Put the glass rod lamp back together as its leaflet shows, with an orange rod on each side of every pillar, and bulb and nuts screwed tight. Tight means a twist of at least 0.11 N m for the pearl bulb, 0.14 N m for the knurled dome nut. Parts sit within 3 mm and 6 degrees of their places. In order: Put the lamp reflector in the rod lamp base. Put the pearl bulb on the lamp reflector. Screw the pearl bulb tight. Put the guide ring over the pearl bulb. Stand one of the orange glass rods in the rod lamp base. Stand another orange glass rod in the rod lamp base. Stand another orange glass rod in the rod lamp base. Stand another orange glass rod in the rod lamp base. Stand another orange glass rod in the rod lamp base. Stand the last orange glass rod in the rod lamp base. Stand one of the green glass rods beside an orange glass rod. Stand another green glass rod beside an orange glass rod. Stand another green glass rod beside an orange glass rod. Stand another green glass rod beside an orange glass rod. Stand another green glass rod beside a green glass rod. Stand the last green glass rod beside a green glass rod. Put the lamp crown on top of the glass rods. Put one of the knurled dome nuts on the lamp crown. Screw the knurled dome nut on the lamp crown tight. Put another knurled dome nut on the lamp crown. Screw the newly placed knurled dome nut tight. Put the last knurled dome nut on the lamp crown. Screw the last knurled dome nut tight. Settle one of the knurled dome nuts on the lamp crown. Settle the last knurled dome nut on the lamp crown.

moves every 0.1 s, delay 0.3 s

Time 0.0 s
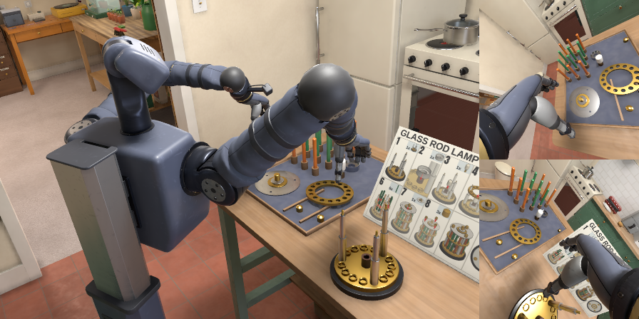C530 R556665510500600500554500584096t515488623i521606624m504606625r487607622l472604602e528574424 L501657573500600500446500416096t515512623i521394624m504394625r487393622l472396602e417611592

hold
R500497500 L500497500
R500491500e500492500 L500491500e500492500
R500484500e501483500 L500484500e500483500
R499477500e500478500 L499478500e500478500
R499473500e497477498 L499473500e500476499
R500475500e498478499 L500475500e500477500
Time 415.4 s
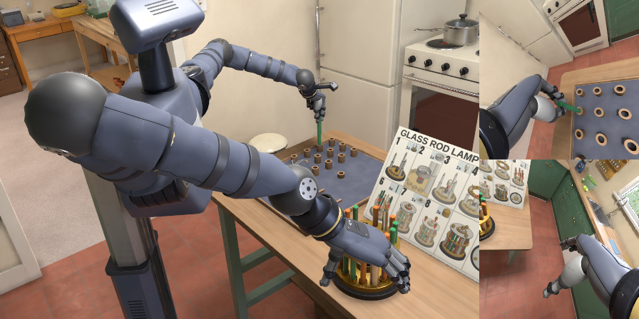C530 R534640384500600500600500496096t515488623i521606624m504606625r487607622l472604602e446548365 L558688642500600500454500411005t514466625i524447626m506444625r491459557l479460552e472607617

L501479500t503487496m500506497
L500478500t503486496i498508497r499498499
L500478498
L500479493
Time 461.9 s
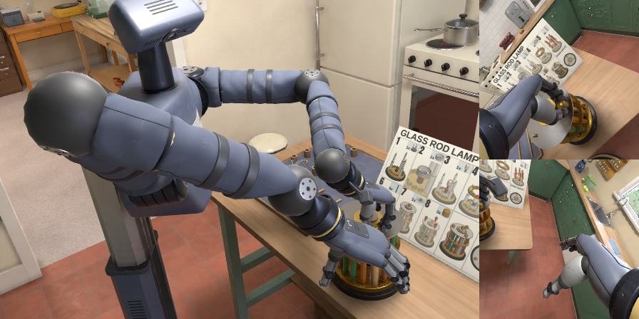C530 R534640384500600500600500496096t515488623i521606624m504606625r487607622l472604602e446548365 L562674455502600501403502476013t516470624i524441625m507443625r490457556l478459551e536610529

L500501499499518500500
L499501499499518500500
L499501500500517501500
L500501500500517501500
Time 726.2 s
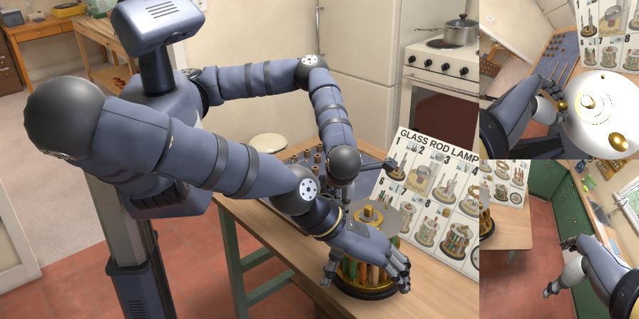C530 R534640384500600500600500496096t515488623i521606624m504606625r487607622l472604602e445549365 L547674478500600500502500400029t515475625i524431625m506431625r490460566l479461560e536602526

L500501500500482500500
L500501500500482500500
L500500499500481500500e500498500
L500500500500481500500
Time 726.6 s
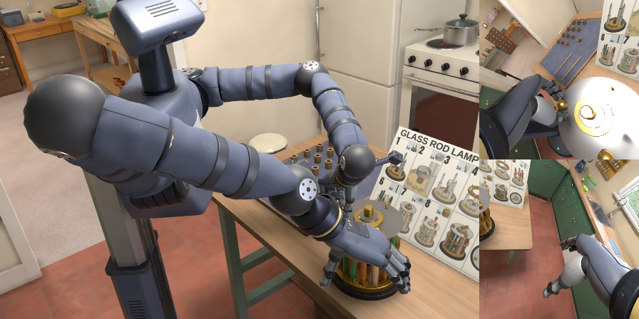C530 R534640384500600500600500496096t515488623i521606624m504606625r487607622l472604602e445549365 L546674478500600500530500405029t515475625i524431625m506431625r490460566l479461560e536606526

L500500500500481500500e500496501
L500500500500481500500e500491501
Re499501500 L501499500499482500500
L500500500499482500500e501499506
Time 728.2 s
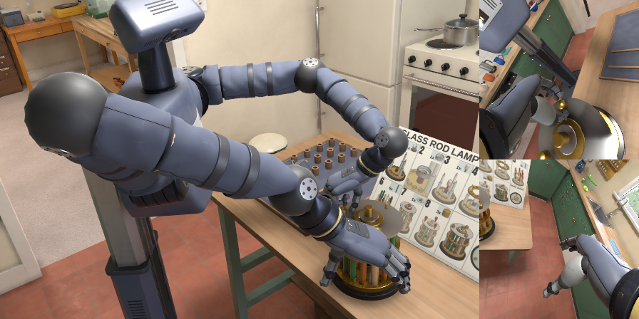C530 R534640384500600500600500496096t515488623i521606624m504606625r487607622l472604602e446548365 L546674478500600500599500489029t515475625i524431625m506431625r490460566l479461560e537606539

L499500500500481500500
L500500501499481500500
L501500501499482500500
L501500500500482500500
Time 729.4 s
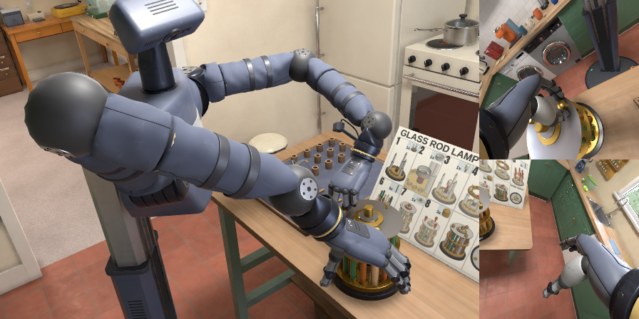C530 R534640384500600500600500496096t515488623i521606624m504606625r487607622l472604602e446548365 L547674478500600500576500565029t515475625i524431625m506431625r490460566l479461560e534605558

L499499500500481500500
L500499500499481500500
L500500500499482500500
L500500500500482500500
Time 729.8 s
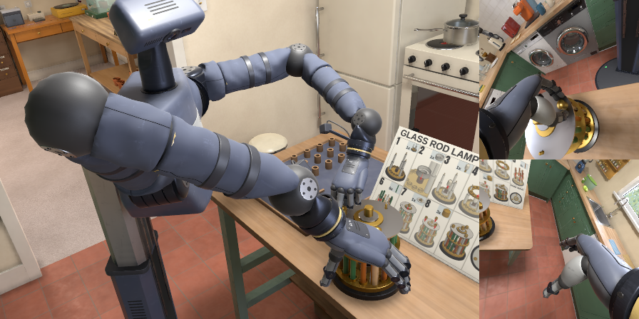C530 R534640384500600500600500496096t515488623i521606624m504606625r487607622l472604602e446548365 L547674478500600501551500586029t515475625i524431625m506431625r490460566l479461560e531602566

L500499500500482500500
L500499500500485499500
L499500500500488499500
L499500500500490500500
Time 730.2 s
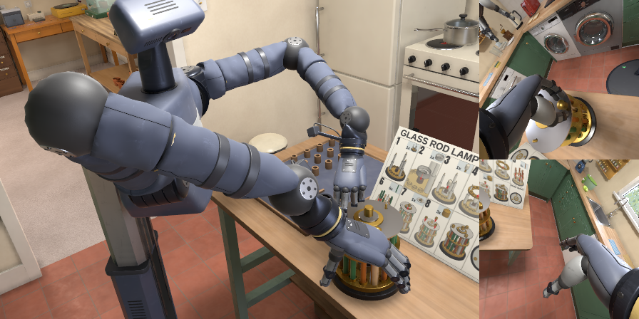C530 R534640384500600500600500496096t515488623i521606624m504606625r487607622l472604602e446548365 L547674478499600500529500596029t515475625i524431625m506431625r490460566l479461560e530599569

L500500500500492500500
L500500500500495500500
hold
hold
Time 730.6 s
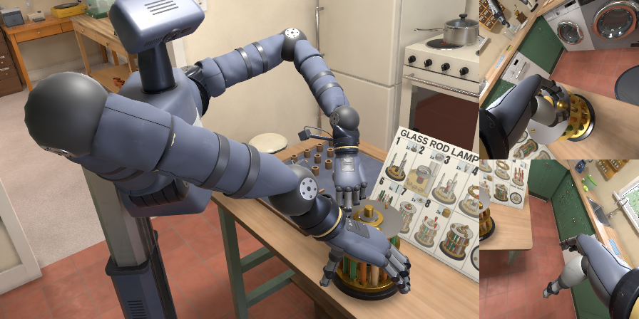C530 R534640384500600500600500496096t515488623i521606624m504606625r487607622l472604602e446548365 L546674478500600500508500600029t515475625i524431625m506431625r490460566l479461560e528592570

Lt500495500i500504500m500504500
Lt500494500i500505500m500505500
Lm500505500
Lt500495500i500505500m500505500
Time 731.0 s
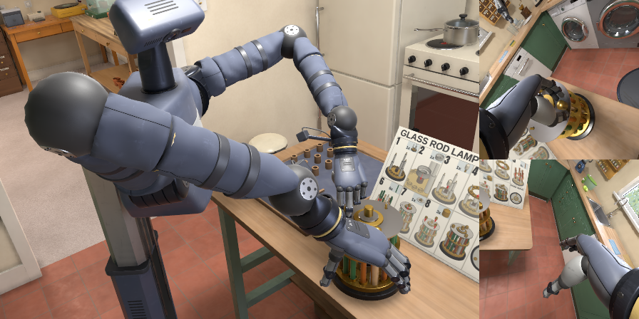C530 R534640384500600500600500496096t515488623i521606624m504606625r487607622l472604602e446548365 L546674478500600500505500600028t515475625i524432625m506432625r490460566l479461560e528591569

Lt500500499i500505500m500505500
Lt500501500i500505500m500505500
Li500505500m500501500
Li500506500
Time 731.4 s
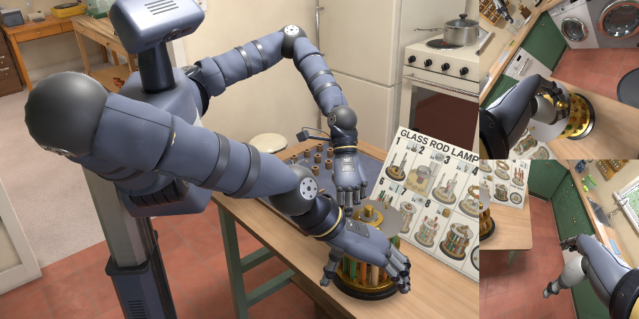C530 R534640384500600500600500496096t515488623i521606624m504606625r487607622l472604602e446548365 L546674478500600500505500600018t515471625i524437625m506437625r490460566l479461560e528591569

Lt500496499i500501499m500502499
Lt501490497i499502498m500505498r500500499l500500499
Lt501489497i499502498r500500497l501500497
Lt501492498
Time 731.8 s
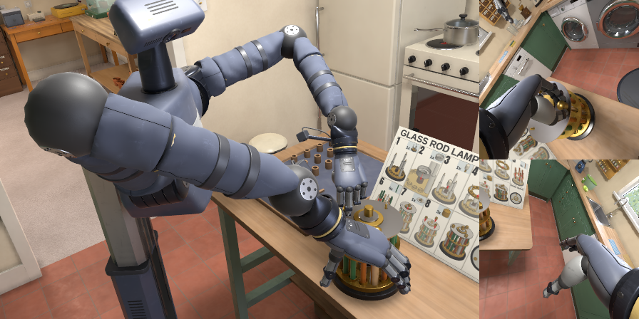C530 R534640384500600500600500496096t515488623i521606624m504606625r487607622l472604602e446548365 L546674478500600500505500600017t515472625i524442626m506439626r490460566l479461560e528591569

Lt501492498i499504499m499505498r500500497
Lt501490498i499505499m499506498r500500497l500500497
L500500500500502500500
L500500500500505500500r500500497
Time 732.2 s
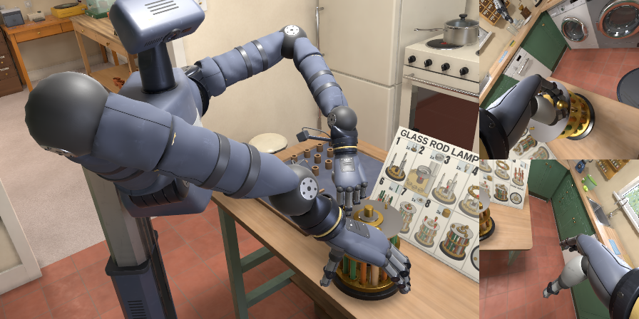C530 R534640384500600500600500496096t515488623i521606624m504606625r487607622l472604602e446548365 L546674478500600500505500600015t515470624i524441625m507439625r490460563l479461557e528591569

L500500500500508500500t501489497r500500497l500499498
L500500500500510500500t500489497i499505498m500506498l501499498
L500500500500513500500r500499498
L500500500500516500500r500499498l500499498
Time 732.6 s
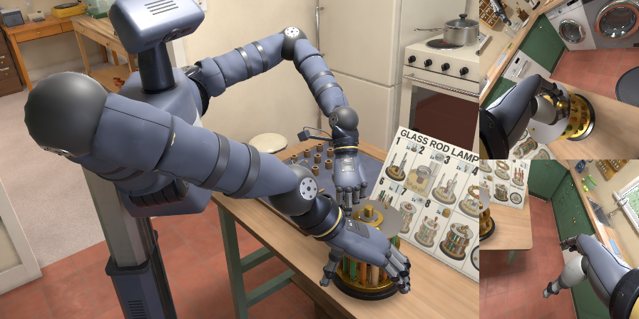C530 R534640384500600500600500496096t515488623i521606624m504606625r487607622l472604602e446548365 L546674478500600500510500600014t516470624i524441625m506440625r490460560l479461554e528592570

L500500500500517500500t499490497m500505498
L500499501500517500500
L500499500500518500500t498490497r499499499l500499499
L500499500500518500500
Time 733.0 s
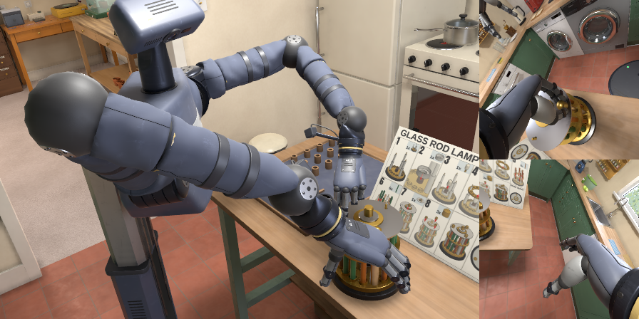C530 R534640384500600500600500496096t515488623i521606624m504606625r487607622l472604602e446548365 L546674478500600500534500594014t516470624i523441625m506440625r491459557l479460552e530600569

L499499500500518500500
L500499500500518500500r500498499
L500499500501518500500
L500499500501517500500
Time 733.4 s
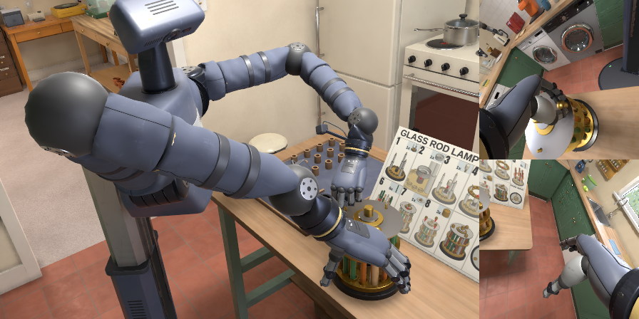C530 R534640384500600500600500496096t515488623i521606624m504606625r487607622l472604602e446548365 L546674478500600499558500582014t516470624i523441625m506440625r490459556l478459551e532604564

L500499500500517500500
L500499500500518500500
L500499500500518500500
L501499500500518500500
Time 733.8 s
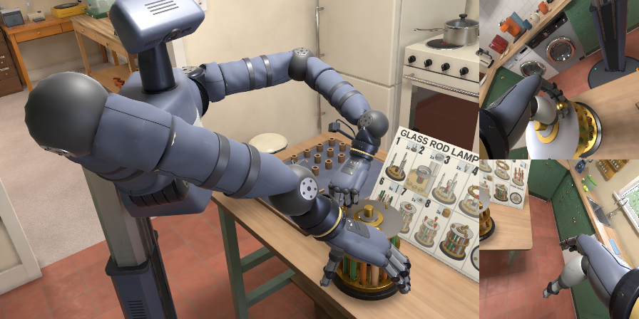C530 R534640384500600500600500496096t515488623i521606624m504606625r487607622l472604602e446548365 L546674478500600500575500566014t515470624i523441625m506440625r490457556l478459551e533605560

L500499500501518500500t498488496m500506497
L500499499501518500500t498486496i499506498m500507497
L500500499500517500500
L500500499500517500500
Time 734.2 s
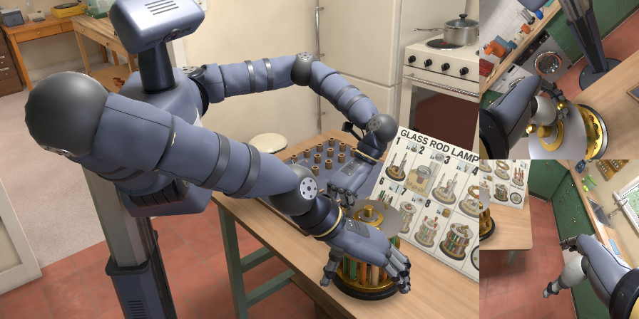C530 R534640384500600500600500496096t515488623i521606624m504606625r487607622l472604602e446548365 L546674478500600500592500540014t515470624i523441625m506440625r490457556l478459551e535607551

L499499499500517499500
L499499499500516499500
L500499499501514500500
R499500499 L500499499501511500500
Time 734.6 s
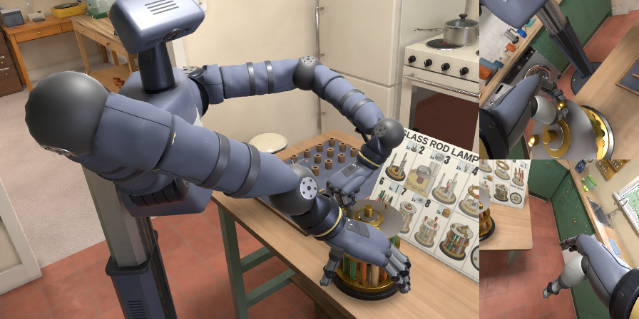C530 R534640384500600500600500496096t515488623i521606624m504606625r487607622l472604602e446548365 L546674478500600500599500515014t515470624i524441625m507440625r490457556l478459551e536607545

L499499499500508500500
R500500500 L499499500500505500500
hold
L499499499500501499500
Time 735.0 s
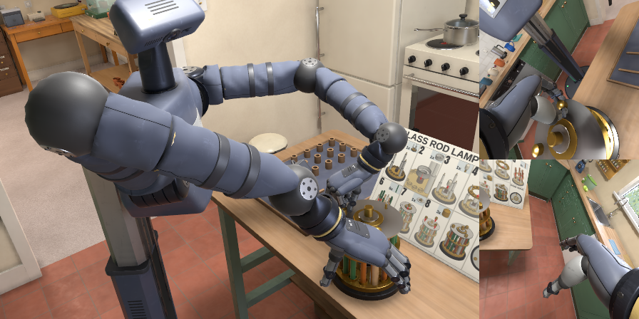C530 R534640384500600500600500496096t515488623i521606624m504606625r487607622l472604602e446548365 L546674478500600500600500498014t515470624i524441625m507440625r490457556l478459551e537607540

Lt498491498i500504499m499505498
Lt498490497m499506498
Lt498487496i499505498m499507497
L500500499500502500500t499486496
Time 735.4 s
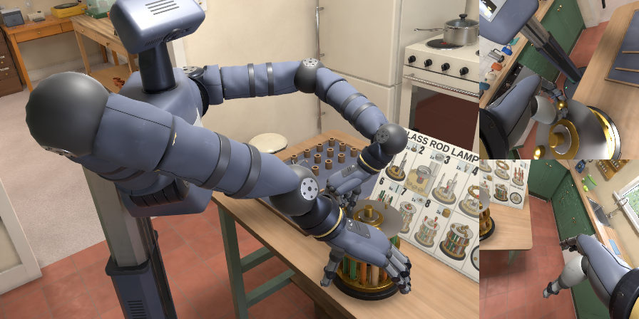C530 R534640384500600500600500496096t515488623i521606624m504606625r487607622l472604602e446548365 L546674478500600500600500495014t515470624i524442625m506440625r490457556l478459551e537607540

L500500499500505500500
L499499499500508500500
L499499499500511500500
L499500499500514500500
L499499499500516500500
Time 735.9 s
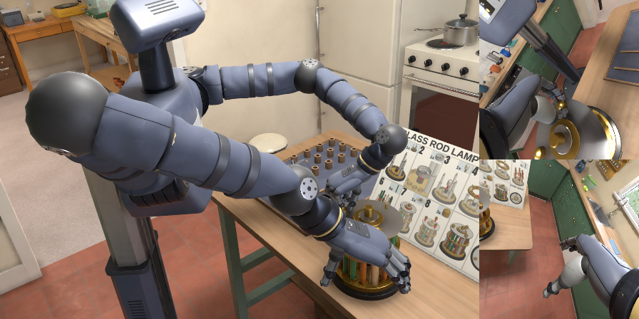C530 R534640384500600500600500496096t515488623i521606624m504606625r487607622l472604602e446548365 L546675478500600500600500491013t515469624i524441625m506440625r490457556l478459551e537607539

L499499499500517499500
L499500499501518499500
L499499499501519500500
L499499499500519500500
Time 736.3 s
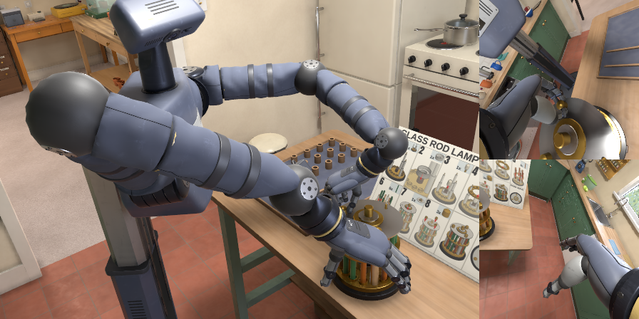C530 R534640384500600500600500496096t515488623i521606624m504606625r487607622l472604602e446548365 L546674478500600500595500469013t515470624i524441625m506441625r490457556l478459551e537607534

L499499499500518500500
L499499500500517500500t497487496i499506499
L499499500500514500500
L499499499500512500500
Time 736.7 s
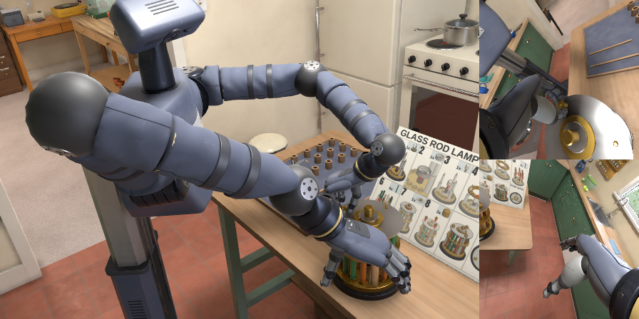C530 R534640384500600500600500496096t515488623i521606624m504606625r487607622l472604602e446548365 L547674478500600500585500447013t515469624i524441625m506440625r490457556l478459551e536606530

L499499499500509500500
L498499499500506499500
hold
hold
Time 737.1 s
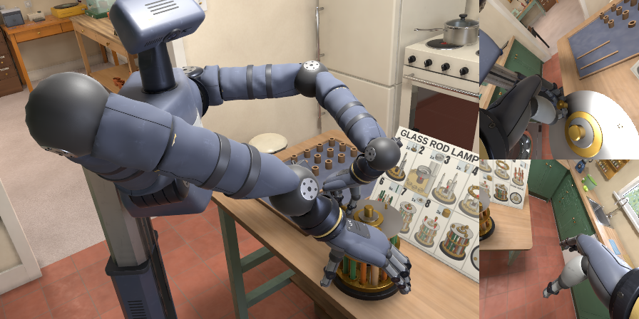C530 R534640384500600500600500496096t515488623i521606624m504606625r487607622l472604602e446548365 L547674478499600500570500429013t515469624i524442626m506440625r490457556l478459551e536605527

L498499499500502500500
L498499499500505500500
L498499499500507500500
L498499499500509500500
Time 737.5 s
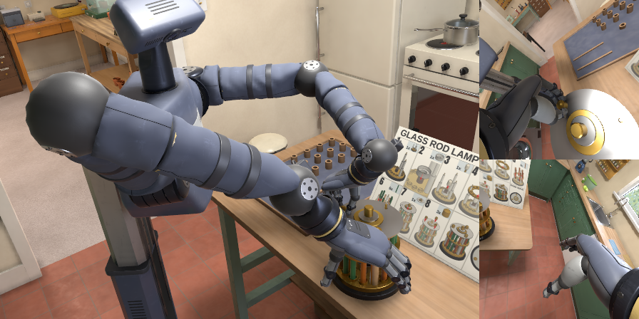C530 R535640384500600500600500496096t515488623i521606624m504606625r487607622l472604602e446548365 L547674478500600500567500426013t515469624i524442626m506440625r490457556l478459551e536605527

L498499499500512500500e500502499
L498499499500515500500e500506500
L498500499499516500500
L498500500499517500500
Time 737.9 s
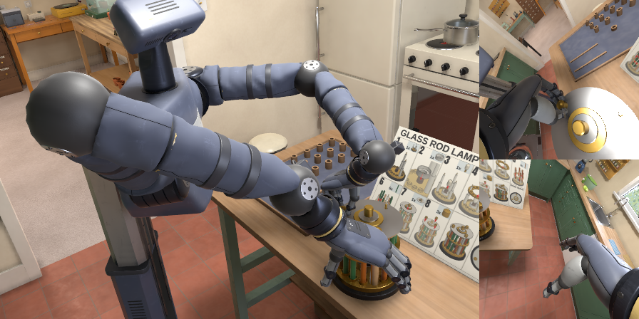C530 R535640384500600500600500496096t515488623i521606624m504606625r487607622l472604602e446548365 L547674478500600501558500418013t515469624i524442626m506440625r490457556l478459551e536605526

L498500500500517500500e500501500
L499500500500517500500
L499500500500516500500
L498500500500515500500
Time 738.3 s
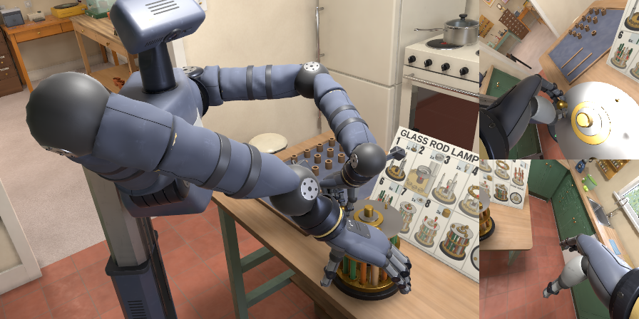C530 R535640384500600500600500496096t515488623i521606624m504606625r487607622l472604602e446548365 L547674478500600500537500407013t515470624i524442626m506440625r490457556l478459551e536605526

L498499500500513500500
L498499500500510500500
L498499500500507499500
L498499500499505499500
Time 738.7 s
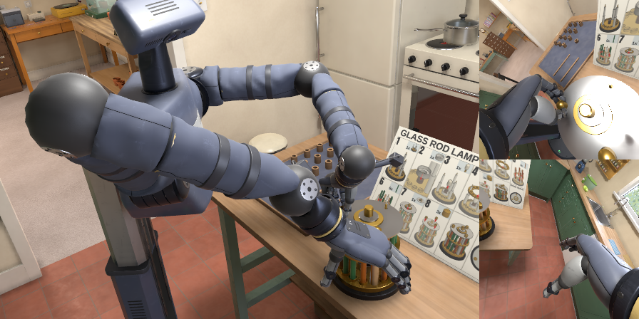C530 R534640384500600500600500496096t515488623i521606624m504606625r487607622l472604602e446548365 L547675478500600500514500401013t514470624i524442626m506440625r490457556l478459551e536604526

L498499500499503500500
hold
hold
L498499500500502500500
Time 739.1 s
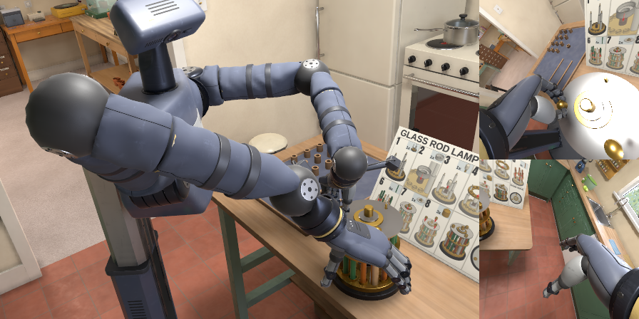C530 R535640384500600500600500496096t515488623i521606624m504606625r487607622l472604602e446548365 L547674478500600500505500400013t514469624i524442626m506440625r490457556l478459551e536603526

L499499500500505500500
L499499500500507500500
L498499500500509500500e500493500
Re499501501 L498499500500512500500
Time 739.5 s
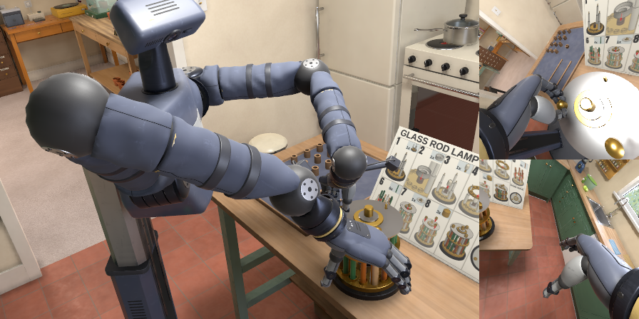C530 R535641384500600500600500496096t515488623i521606624m504606625r487607622l472604602e446548365 L547674478500600500502500400013t514469624i524442626m506440625r490457556l478459551e536603526

L498500500500515500500e499490502
L498499500499516500500t499487496i499506497m500507497e499485501
L498499500499517500500
L499499500500517500500
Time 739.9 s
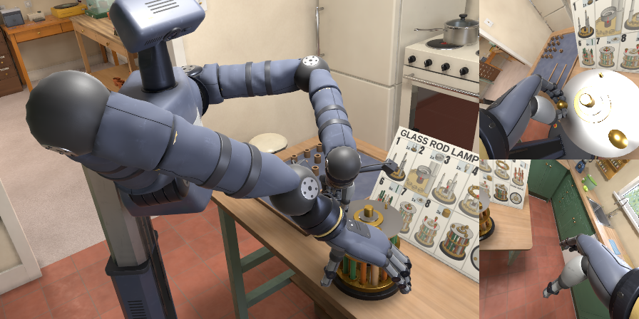C530 R535641384500600500600500496096t515488623i521606624m504606625r487607622l472604602e446548365 L547675478500600501489501401013t514469624i524442626m506440625r490457556l478459551e536601526

L499499501500517500500
L499499501500516500500
L498499501500515500500
R499499501 L498500501500512500500
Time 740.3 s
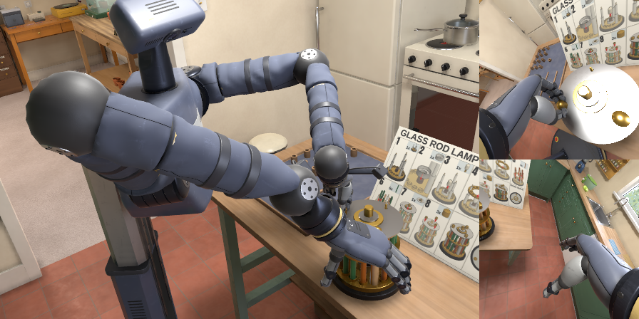C530 R535641384500600500600500496096t515488623i521606624m504606625r487607622l472604602e446548365 L547675478500600500462500407013t514469624i524442625m506440625r490457556l478459551e536596527

L499499501500510500500
L499499501499507500500
L498499502499505500500
hold
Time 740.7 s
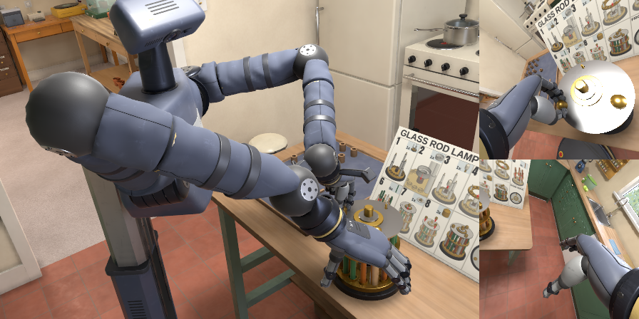C530 R534640384500600500600500496096t515488623i521606624m504606625r487607622l472604602e446548365 L547675478500600501444500417013t514469624i524442625m506440625r490457556l478459551e536594529

L499499501
hold
hold
L499499501500502500500
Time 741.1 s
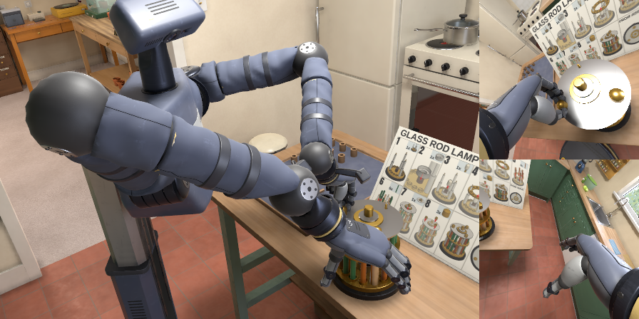C530 R534641384500600500600500496096t515488623i521606624m504606625r487607622l472604602e446548365 L547675478500600500439500421013t514469624i524442625m506440625r490457556l478459551e536593530

L498499502500505500500
L498498502500508500500
L499498502500511500500
L499499502500514500500
L499499502500516499500
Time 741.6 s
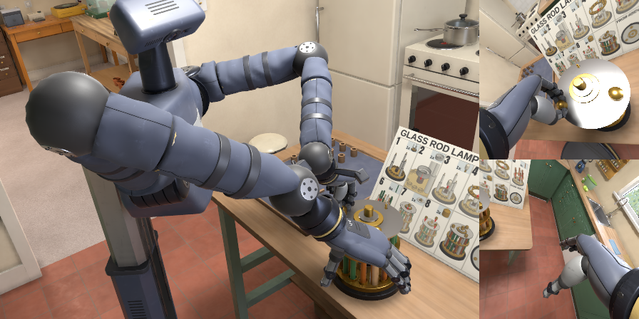C530 R534640384500600500600500496096t515488623i521606624m504606625r487607622l472604602e446548365 L547675478500600500436500423013t515469624i524442625m506440625r490457556l478459551e536593530

L499499502500518500500
L499499502500518500500
L499498502500518500500
L499498502500517500500
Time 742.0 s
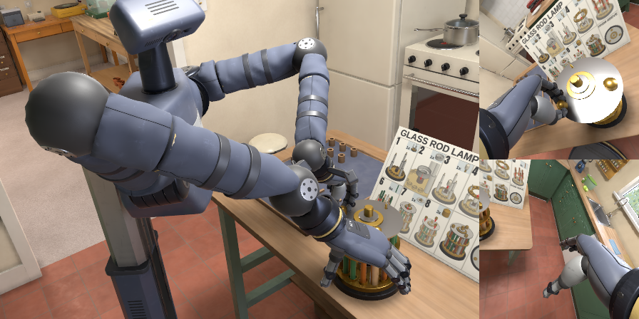C530 R534640384500600500600500496096t515488623i521606624m504606625r487607622l472604602e446548365 L547675478500600500420500440013t515469624i524442625m506440625r490457556l478459551e535590534

L499499502499514500500t500487496i498507498
L499499502499511500500
L500499501500509500500
L500499501500506500500e500503507
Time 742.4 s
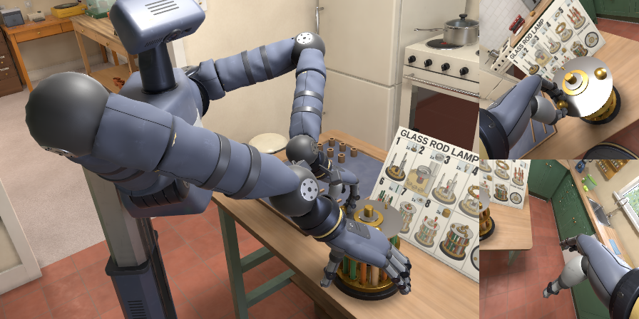C530 R534641384500600500600500496096t515488623i521606624m504606625r487607622l472604602e446548365 L547675478500600500407500463013t515469624i524442625m506440625r490457556l478459551e535588539

hold
L500499501500501500500
hold
hold
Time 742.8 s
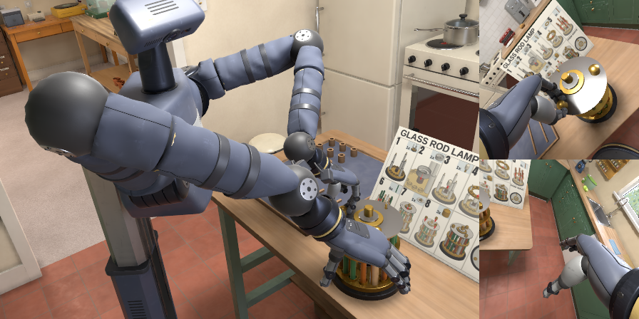C530 R534641384500600500600500496096t515488623i521606624m504606625r487607622l472604602e446548365 L547675478500600500404500473013t515469624i524441625m506440625r490457556l478459551e535589541

Lt499493498i499503499m500503499
Lt500501500i500501500m500501500
Lt500502500i500498500m500498500
Lt500502500i500497500m500497500
Lt500503500i500496500m500496500
Lt500506500i500492500m500493500r500501502l500501501
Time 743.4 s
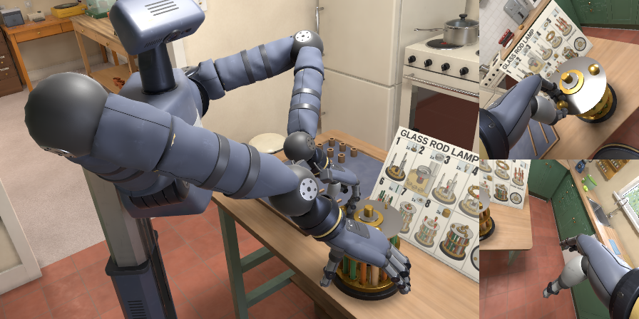C530 R534640384500600500600500496096t515488623i521606624m504606625r487607622l472604602e446548365 L547674478500600500404500474016t516471625i524441625m506440626r490457556l478459551e535589541

Lt500504500m500494500r500503503l500501503
Lt500501500r500502506l501502506
Lm500498500r500501504l500500504
Lr500500503l500501503
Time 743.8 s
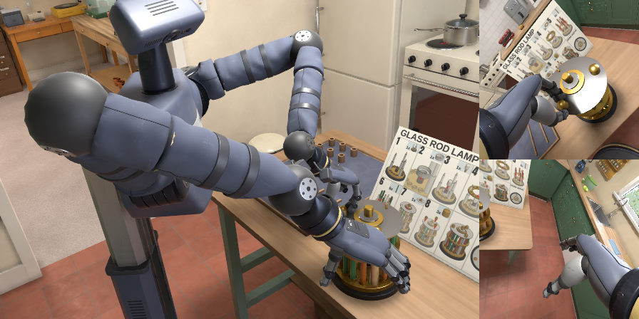C530 R534640384500600500600500496096t515488623i521606624m504606625r487607622l472604602e446548365 L547674478500600500404500474028t515476625i524433625m506433625r490458557l478459552e535588541

Lr500500502l500500502
Lr500500502
Lr500500502l500500502
Lr500500502l500500502
Lr500500502
L499500500500499500500r500500502
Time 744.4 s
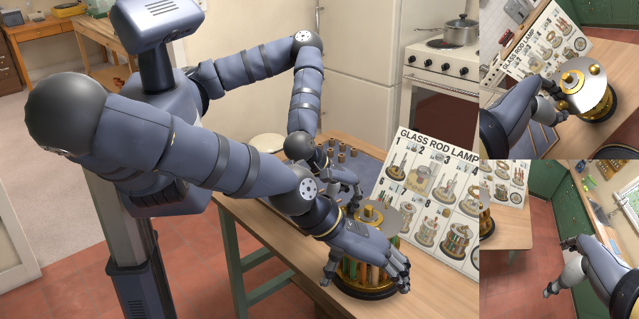C530 R534640384500600500600500496096t515488623i521606624m504606625r487607622l472604602e446548365 L547674478500600500404500474029t516475625i524431625m506431625r490459564l478461558e535588541

L499500500500496500500l501500501
L500500500500493500500
L501500501500491500500
L500500500500488500500
L500500500500485500500
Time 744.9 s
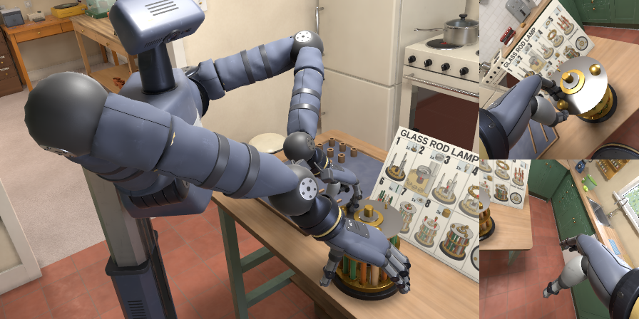C530 R534640384500600500600500496096t515488623i521606624m504606625r487607622l472604602e446548365 L547674478500600500405500468029t516475625i524431625m506431625r490459566l479461559e535589540

L500500500500483500500
L500500500500482500500
L499500500500482500500
L499500500500482500500
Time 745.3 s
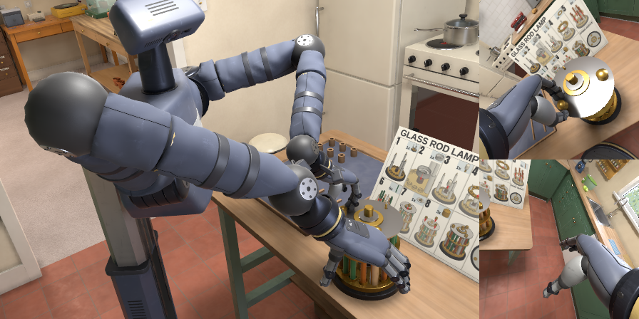C530 R534640384500600500600500496096t515488623i521606624m504606625r487607622l472604602e446548365 L547674478500600500414500449029t516475625i524431625m506431625r490459566l479461560e535591536

L500500500500483500500
L500500500500483500500
L500500500500482500500
L499499500500482500500
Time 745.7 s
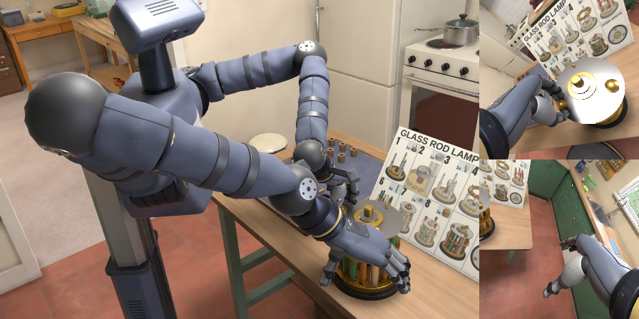C530 R534640384500600500600500496096t515488623i521606624m504606625r487607622l472604602e446548365 L547674478500600500431500428029t516475625i524431625m506431625r490459566l479461560e536594532

L500499500500482500500
L500500500500483500500
L500500500501485500500
L501500500500488500500e499499493
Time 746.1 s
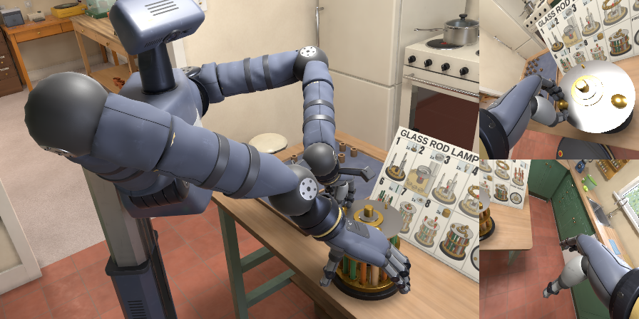C530 R534640384500600500600500496096t515488623i521606624m504606625r487607622l472604602e446548365 L546674478500600500453500411029t516475625i524431625m506431625r490459566l479461560e536597529

L501500500500491500500
L500500501500493500500
L499501501500496500500
hold
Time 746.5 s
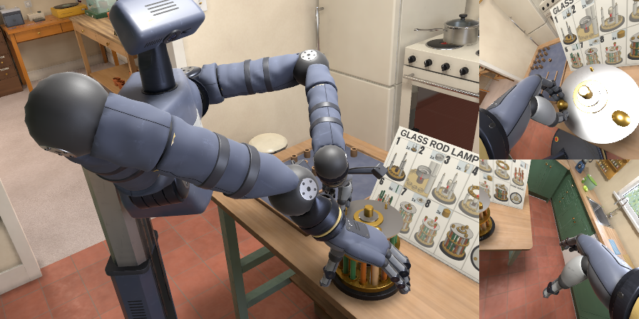C530 R534640384500600500600500496096t515488623i521606624m504606625r487607622l472604602e446548365 L547674478500600500471500404029t516475625i524431625m506431625r490459566l479461560e536597526

hold
L500499500500500500500
hold
Lt499495500i500505500m500505500
hold
